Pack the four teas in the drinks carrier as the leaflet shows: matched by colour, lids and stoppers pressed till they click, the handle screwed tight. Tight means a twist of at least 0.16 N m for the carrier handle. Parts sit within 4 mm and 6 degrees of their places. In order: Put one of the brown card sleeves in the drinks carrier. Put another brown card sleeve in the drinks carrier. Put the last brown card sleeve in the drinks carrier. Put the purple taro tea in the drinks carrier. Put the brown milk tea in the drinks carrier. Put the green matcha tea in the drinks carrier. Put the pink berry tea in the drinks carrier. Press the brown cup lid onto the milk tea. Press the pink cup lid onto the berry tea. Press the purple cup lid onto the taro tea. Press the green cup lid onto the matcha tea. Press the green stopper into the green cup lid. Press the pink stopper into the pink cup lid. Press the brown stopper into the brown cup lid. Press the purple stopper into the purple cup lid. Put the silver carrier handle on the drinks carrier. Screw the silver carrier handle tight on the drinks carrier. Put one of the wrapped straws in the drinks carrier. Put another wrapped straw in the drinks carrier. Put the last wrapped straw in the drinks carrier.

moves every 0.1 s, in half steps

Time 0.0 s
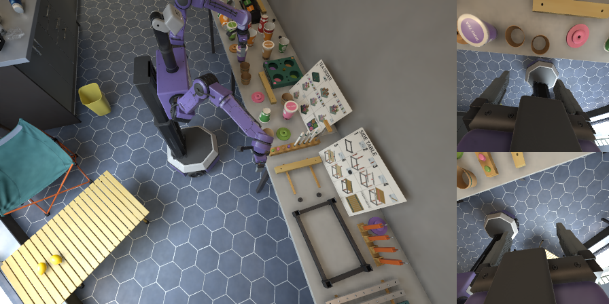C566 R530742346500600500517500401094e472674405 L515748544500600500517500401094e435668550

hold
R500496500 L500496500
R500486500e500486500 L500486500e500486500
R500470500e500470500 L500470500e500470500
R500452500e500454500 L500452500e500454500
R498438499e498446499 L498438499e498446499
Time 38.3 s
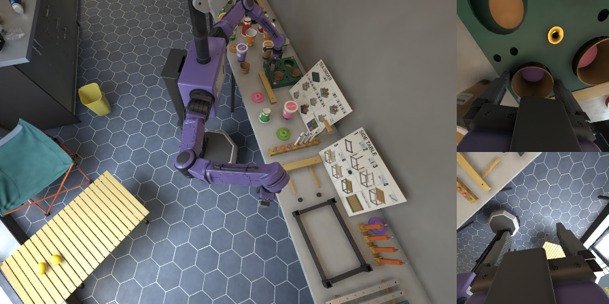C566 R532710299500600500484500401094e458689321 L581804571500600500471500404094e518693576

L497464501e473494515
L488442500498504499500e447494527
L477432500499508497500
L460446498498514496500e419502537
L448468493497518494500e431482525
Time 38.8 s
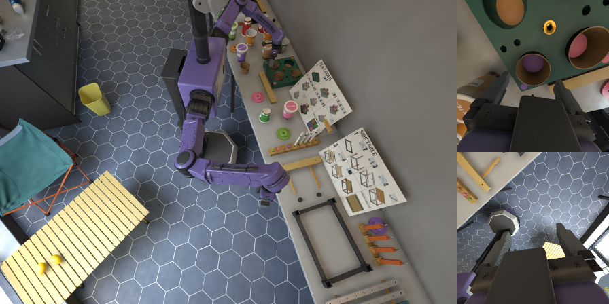C566 R532710299500600500484500401094e458689321 L577793571502600500467500406094e508692581

L439488490497522494500e451456509
L424496491495526493500e473412487
L403500493494532490500e487382467
L386502497493536489500e496372451
L376502498492540486500e498384448
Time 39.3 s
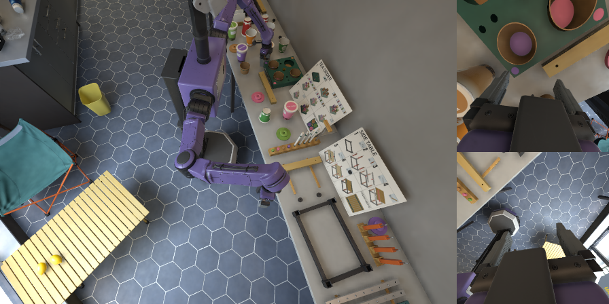C566 R532710298500600500484500401094e458689321 L560793569508600494448499415094e502676578

R500500500 L378500499492538486500e496408451
L387500500491536488500e495432460
L396502500493534489500e495450469
L402504499492532491500e495466476
L407504497493532492500e497474482
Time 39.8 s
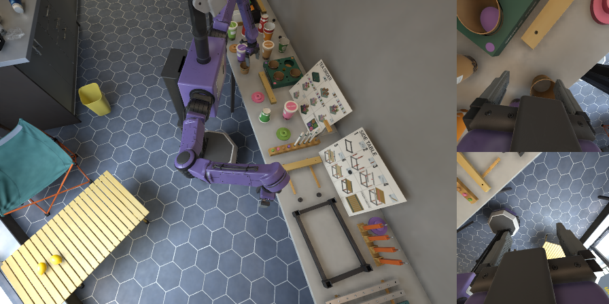C566 R532710299500600500484500401094e458688321 L538793568514598485429499429094e501661570

L414504497493530492500e496482486
R497498501 L426504497493528492500e498488492
L444504498494520494500e498494496
L468502500498514496500e499498497
R500500500 Le501498498
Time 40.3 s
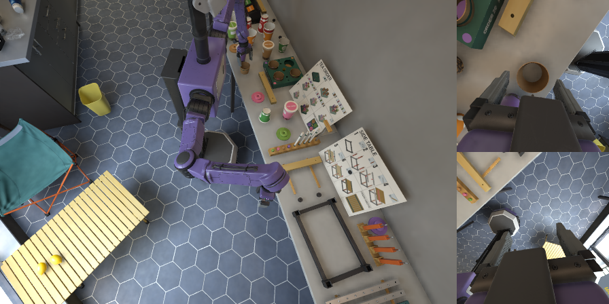C566 R532710299500600500484500401094e458689321 L526794568515597480419500441094e500659569

hold
L498500499
hold
hold
L497512501
L497526501
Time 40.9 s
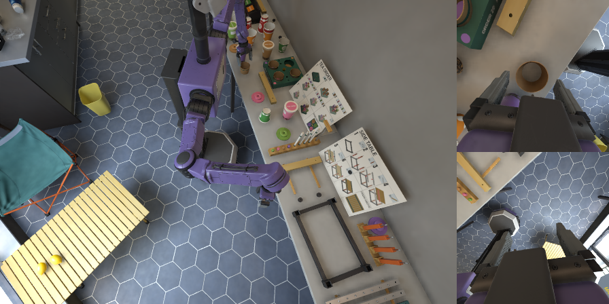C566 R532710299500600500484500401094e458689321 L525794568515597479419500442094e500659569

L497538501
L500544500
L500544500
L500540500
L498528499
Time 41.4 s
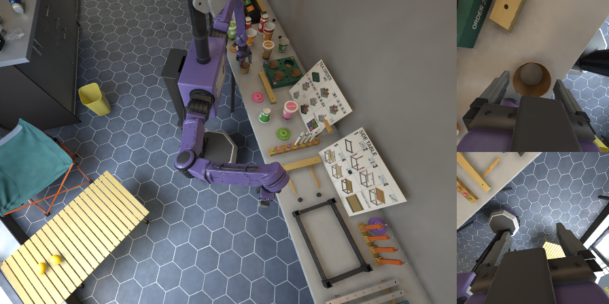C566 R532710299500600500484500401094e458689321 L525802568515597479419500442094e500667574

hold
hold
L500502500500498500479
hold
hold
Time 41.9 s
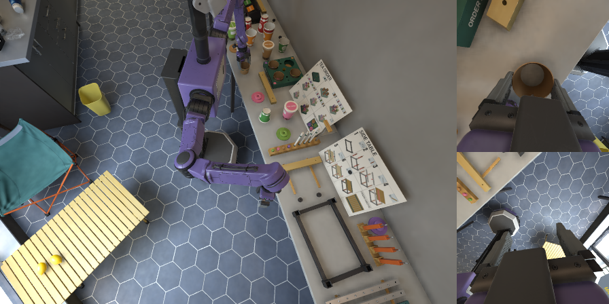C566 R532710299500600500484500401094e458689321 L525804568515597479419500441078e500669575

hold
L500498500
L500484500
L500466500
L500452500
L500450500
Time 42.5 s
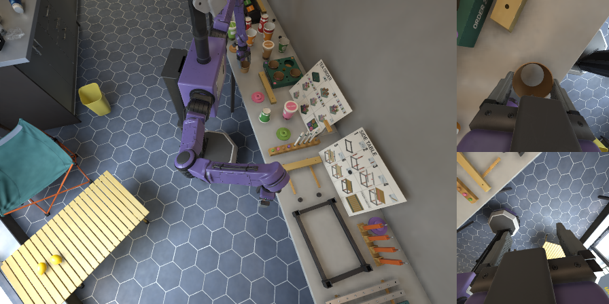C566 R532710299500600500484500401094e458689321 L525800568515597480419500441076e500665573

L500462500
hold
hold
hold
hold
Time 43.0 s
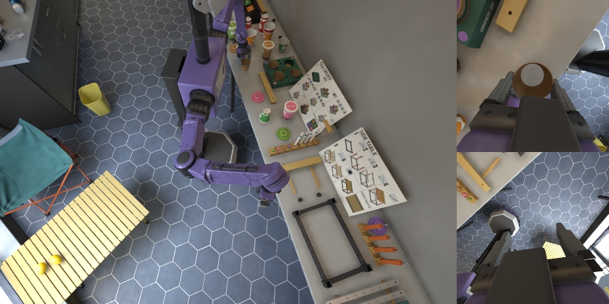C566 R532710299500600500484500401094e458689321 L525795568515597479419500441076e500660570

hold
L518492501500496500500
L541482505500490500500
L575468511500478500500
L602456515500470500500e557472449
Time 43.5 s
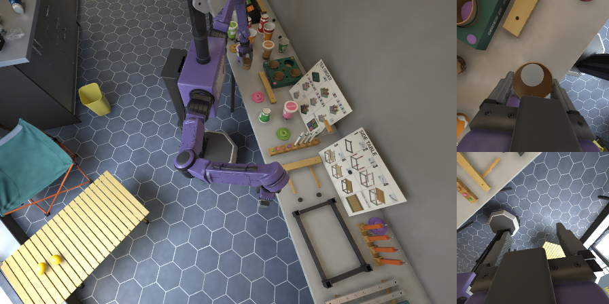C566 R532710299500600500484500401094e458689321 L530793569516597480422500437076e502659568

L623446515500464500500
L633444514500462500500
L639448515500458500500
L643458515499458497500
L645474516499456497500
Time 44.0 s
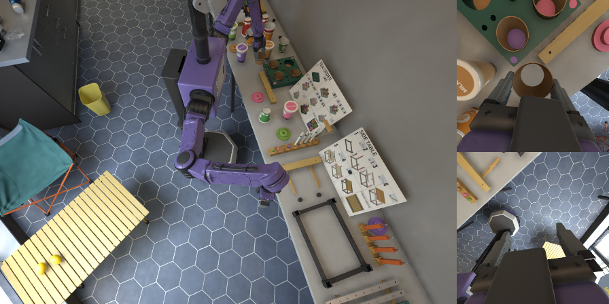C566 R532710298500600500484500401094e458689321 L556783572520597486442500419076e516655555

L650486517499456497500e583530444
L651494518501456498500
L651498518501454498500
L651502518501454498500
L649506518501454498500
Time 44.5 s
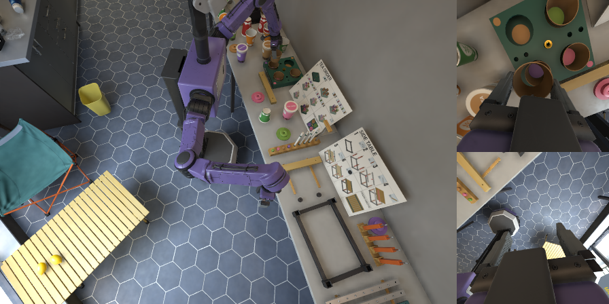C566 R532710299500600500484500401094e458689321 L585781576524597493469501405076e533663544

L644520518501456498500
L632534518502460497500
L608544513502468497500
L577546510502476497500
L543532509
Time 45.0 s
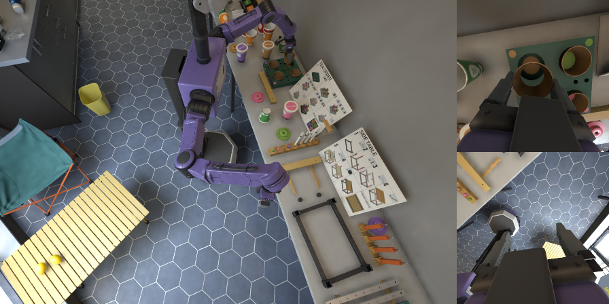C566 R532710299500600500484500401094e458689321 L610788579525597500494501400076e545681537

R500500500
R498500499 L506506506
hold
hold
L499500502
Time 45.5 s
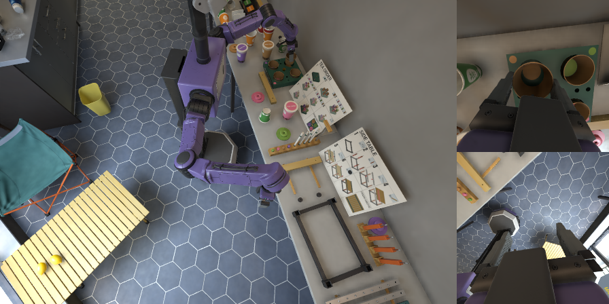C566 R532710298500600500484500401094e458689321 L612790579526596501497502400076e547685537

hold
hold
L501516503
L501534503
L501554503e511548504
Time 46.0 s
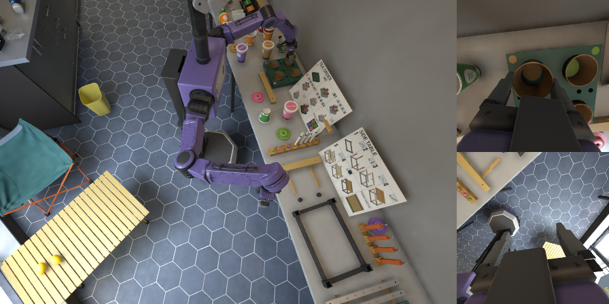C566 R532710298500600500484500401094e458689321 L612793579526597501497502400076e547687538

L503562502
L502558501
L500546500500500500518
L500528500
hold
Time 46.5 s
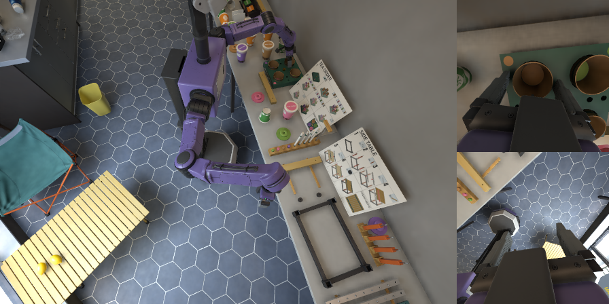C566 R532710298500600500484500401094e458689321 L613802580526597501497502400094e548695538

hold
hold
hold
L499480502
L495458501
L482428503499498502500
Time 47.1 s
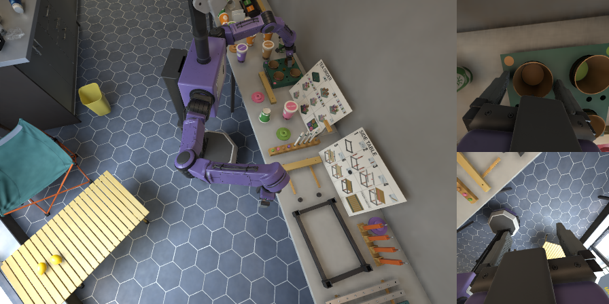C566 R532710299500600500484500401094e458689321 L612801580526597501497502400094e548694538

L464410507499496502500
L434406515499490506500
L406412522499488509500e468394488
L385424528498484511500e462400490
L372436530498484512500
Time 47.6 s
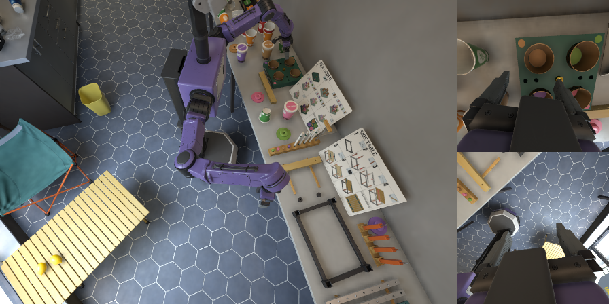C566 R532710298500600500484500401094e458689321 L600784583523597502503501400094e543674537

L364454533498482512500
L357472533498482515500
L354488534498480515500
L352496533497480514500e466462515
L351500535497480514500e468470519
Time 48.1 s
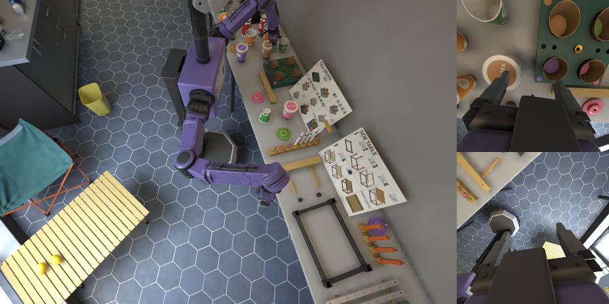C566 R532710298500600500484500401094e458689321 L575777589515599503514501401094e534661539

L349502534497480514500e469476522
L351502535497480514500e469480526
L352502533497482514500e468484528
L355502532495482513500e470488531
L360504531495482513500
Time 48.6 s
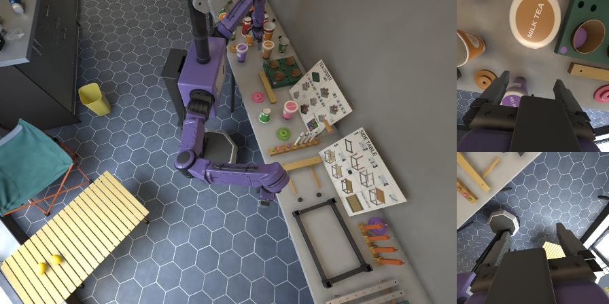C566 R532710298500600500484500401094e458689321 L543778596506600502528500404094e528657544

L382504525496484511500
L408504519497488510500
L443502511
hold
hold
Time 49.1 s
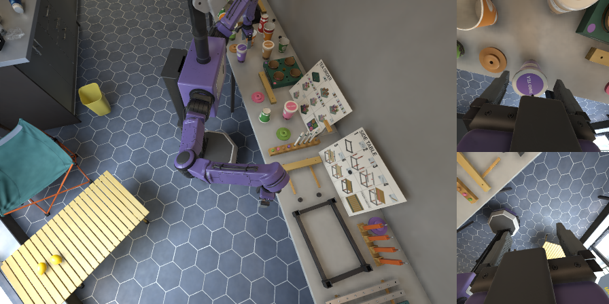C566 R532710299500600500484500401094e458689321 L526778600500600500535500406094e524656549

R500500500
hold
hold
L499516502
L499532502
L499552502
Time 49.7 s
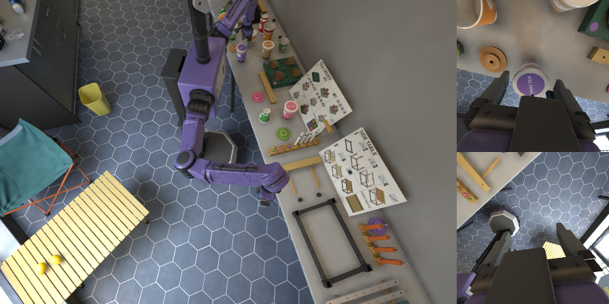C566 R532710298500600500484500401094e458689321 L526779600500600500535500406094e524658550

L496560500
L486552497
L475536491
L466520487
L464508486
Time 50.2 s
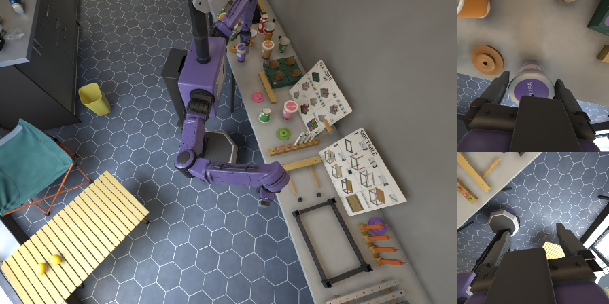C566 R532710299500600500484500401094e458689321 L523789599500600500535500406094e523662556

L474502490
hold
L495502497
hold
hold
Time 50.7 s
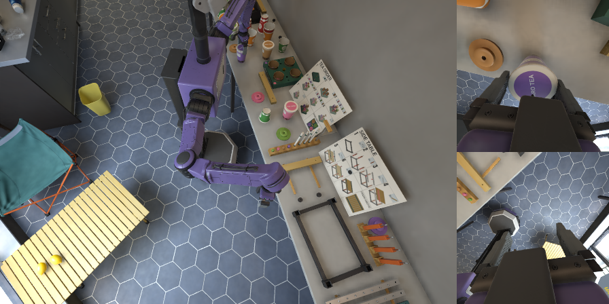C566 R532710299500600500484500401094e458689321 L519789598500600500535500406094e521661557

L498500499500500500489
hold
hold
hold
L499496502
L499482502
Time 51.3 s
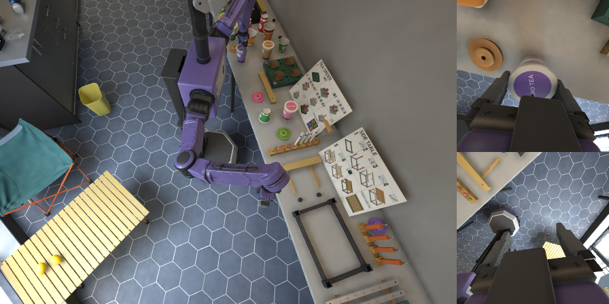C566 R532710299500600500484500401094e458689321 L519789598500600500535500406091e521661557

R502500501 L499466502e505482475
L499450502
R499502497 L501446498
L501454498
hold
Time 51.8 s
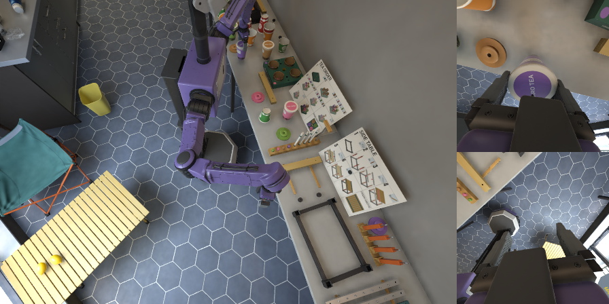C566 R532710299500600500484500401094e458689321 L519781598500600500535500406091e522657552

L500486500
hold
hold
hold
hold
hold
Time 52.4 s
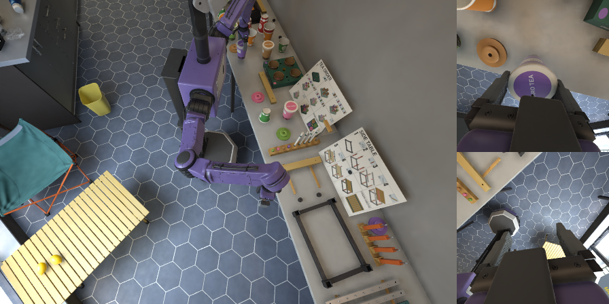C566 R532710299500600500484500401094e458689321 L519781598500600500535500406091e521656551

R498500499 L499496497
hold
hold
L498496499
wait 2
L517490491
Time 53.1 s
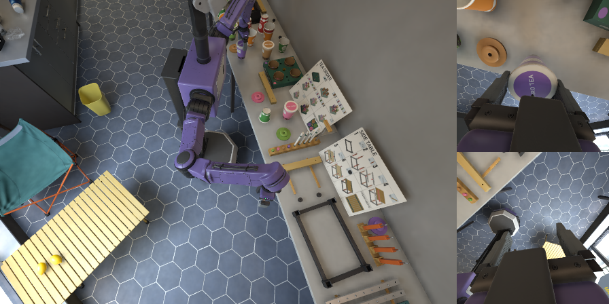C566 R532710299500600500484500401094e458689321 L519781598500600500535500406091e521656551

L538484482
L572474467
L599466455
L619458449e543494416
L627456444e544498412
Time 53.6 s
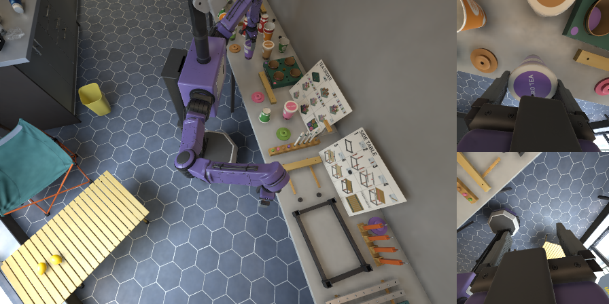C566 R532710299500600500484500401094e458689321 L536775591500600500536500407091e527654541

L631456441e541504413
L632458439
L633462440
R500500500 L634468443
L634478443
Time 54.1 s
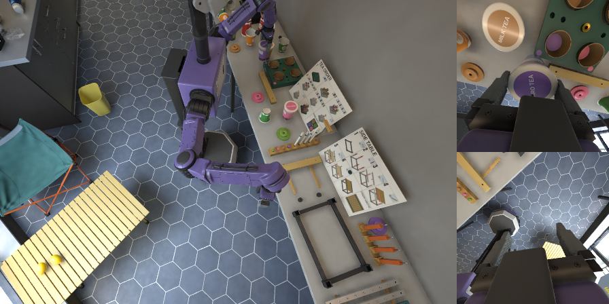C566 R532710299500600500484500401094e458689321 L562768580499600500536500407091e534656526

R498500499 L630490443e535534455
L609502450e533538466
R498500499 L583512460
L549510475
hold
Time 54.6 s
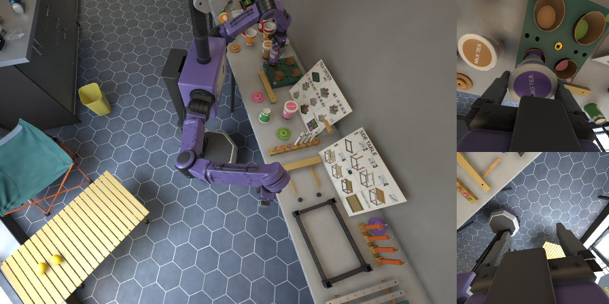C566 R532710299500600500484500401094e458689321 L580770571499600500535500406091e540662519

L508498498
hold
hold
hold
L501514498
L499534497
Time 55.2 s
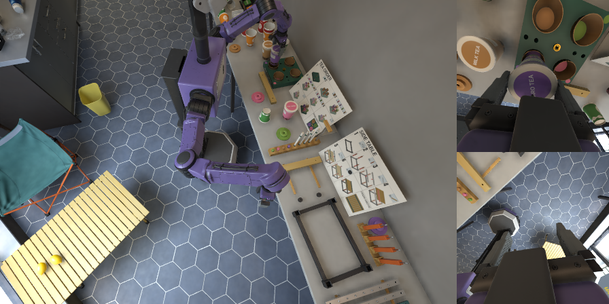C566 R532710299500600500484500401094e458689321 L581770571500600500535500406091e541663519

L498558499
L498572499
L500572500500498500500
L500564500
L498550499
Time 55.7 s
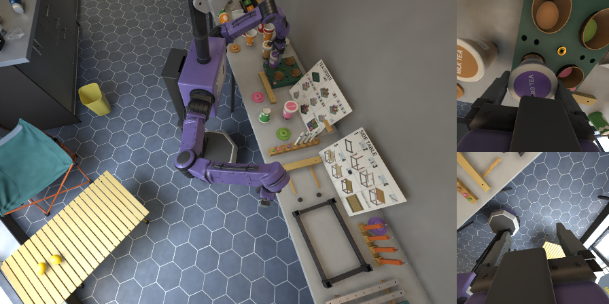C566 R532710299500600500484500401094e458689321 L581784571500600500536500407091e544670523

L497540498500500500514e512528507
L497524498e508518502
L498512499e504510500
Le503506499
hold
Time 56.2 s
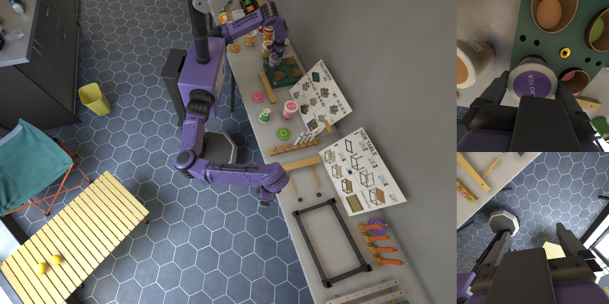C566 R532710298500600500484500401094e458689321 L581789571500600500536500407094e546674524

hold
hold
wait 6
L499500502
hold
hold
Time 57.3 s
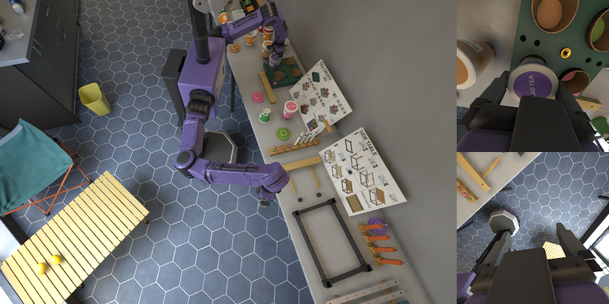C566 R532710299500600500484500401094e458689321 L581789571500600500536500407094e546674524

L500482500
L500460500
L497432505
L491418516
L477430540
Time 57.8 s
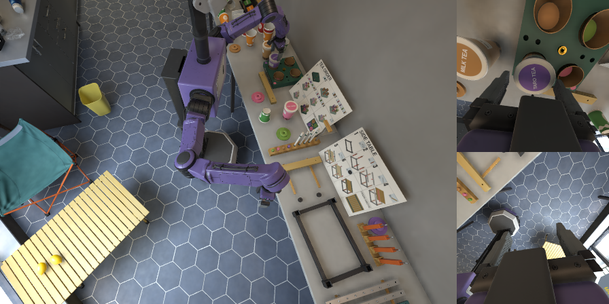C566 R532710298500600500484500401094e458689321 L580779573500600500536500407094e544669523

L464452567e482476531
L451482594e487496555
L443500612e489508572
L439512619e487518583
L438516617e485522583
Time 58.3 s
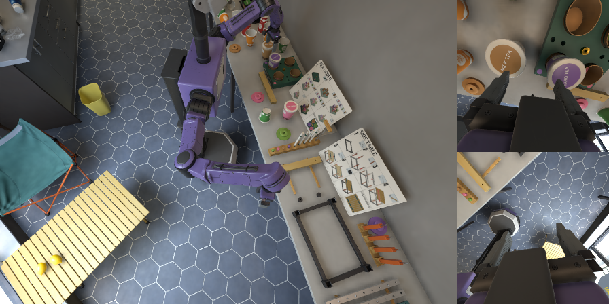C566 R532710299500600500484500401094e458689321 L571776592500600500536500407094e540667533

L446516598e485524570
L457512575e487520555
L473508547e493514533
hold
hold
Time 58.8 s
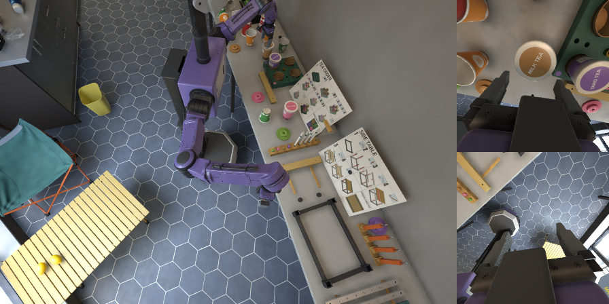C566 R532710299500600500484500401094e458689321 L564778604499600500536500407094e538671543

hold
hold
L500516500
L503532499
L503552499
L506560501
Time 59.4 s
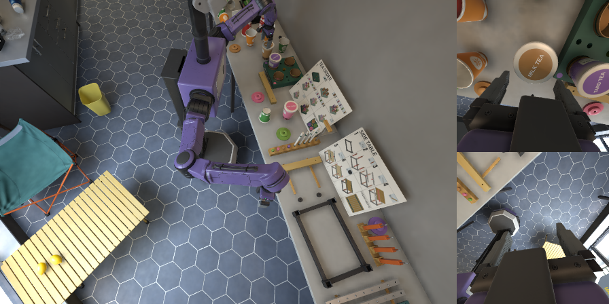C566 R532710299500600500484500401094e458689321 L564782604499600500536500407094e539673545

L516554504
L526536510
L534520513
L534508513
L526504508
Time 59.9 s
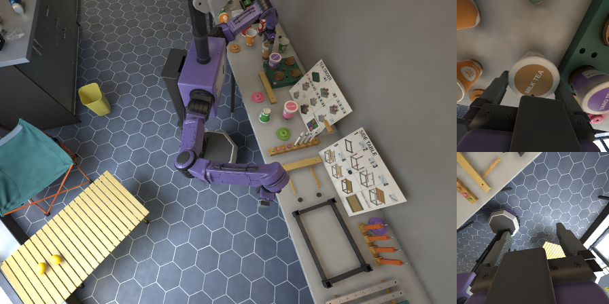C566 R532710299500600500484500401094e458689321 L569789605499600500536500407094e541681548

hold
L505500503
hold
hold
L500500500500500500489
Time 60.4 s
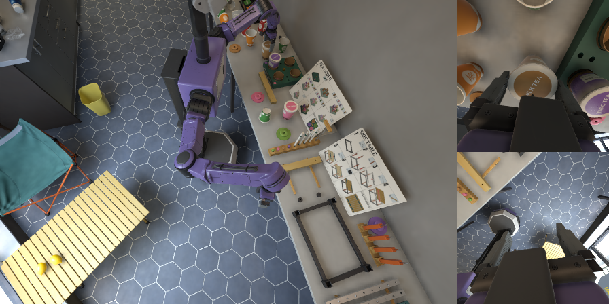C566 R532710299500600500484500401094e458689321 L571789606500600500536500407094e541682548

hold
hold
hold
L500496500
L500482500
L500466500
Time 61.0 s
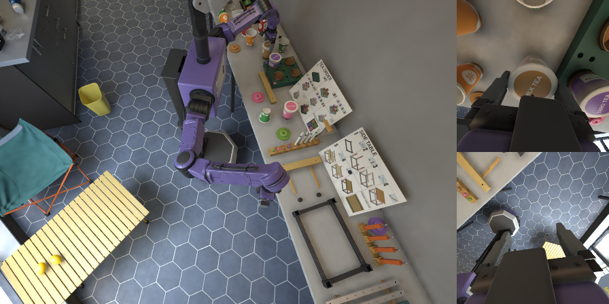C566 R532710299500600500484500401094e458689321 L571789606499600500536500407091e541682548

L500450500
L498444499e495468485
L498454499e496476486
hold
L500486500
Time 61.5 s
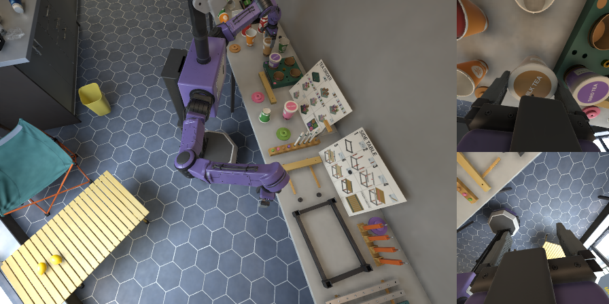C566 R532710299500600500484500401094e458689321 L571781606500600500536500407091e540677546

hold
hold
hold
hold
hold
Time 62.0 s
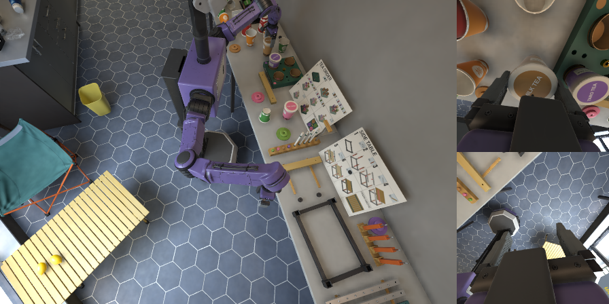C566 R532710299500600500484500401094e458689321 L571781606499600500536500407091e540676546

hold
L499496497
hold
hold
L498494499
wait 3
L508482493
L517464487
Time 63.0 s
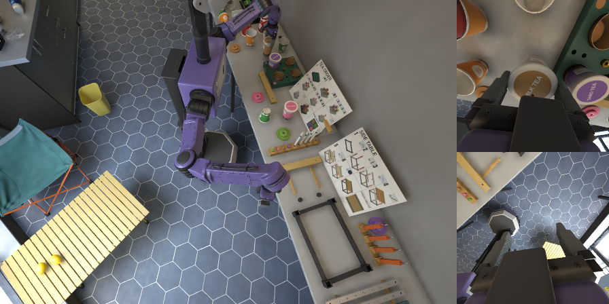C566 R532710299500600500484500401094e458689321 L571780606499600500536500407091e540676545

L534436478
L546414469501500498500
L556398463
L563390458
L567390455e499468458
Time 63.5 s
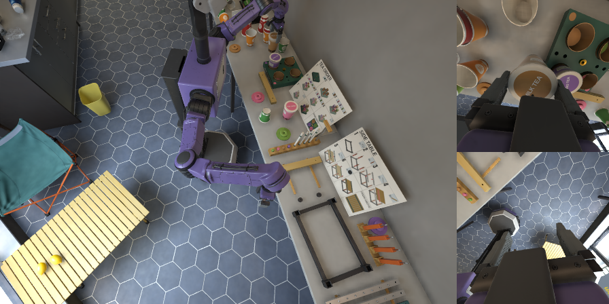C566 R532710299500600500484500401094e458689321 L580765600500600500536500407091e539669539

L573396452
L585424445
L598458438
L600506438
L598544438
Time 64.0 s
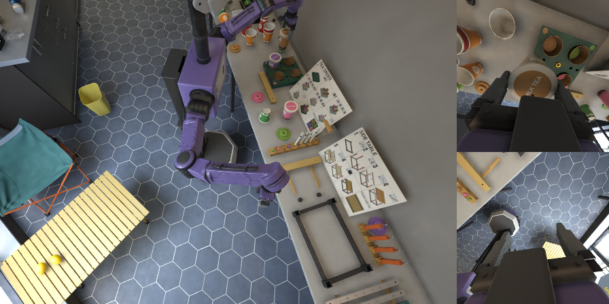C566 R532710299500600500484500401094e458689321 L597752590500600500536500407091e541669533

L587570444
L577582450
L559576462
L539560472
L521538484
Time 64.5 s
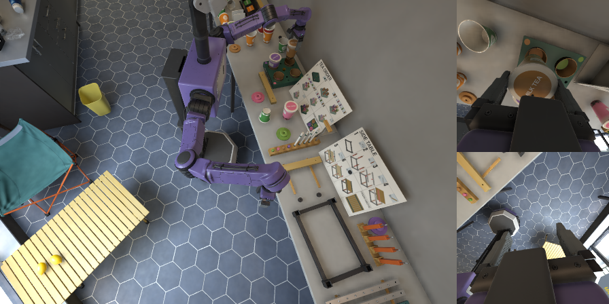C566 R532710299500600500484500401094e458689321 L611767581500600500536500407091e548684533

R498500499 L508518493
R497500498
hold
L498496499
R498500499
L499498497
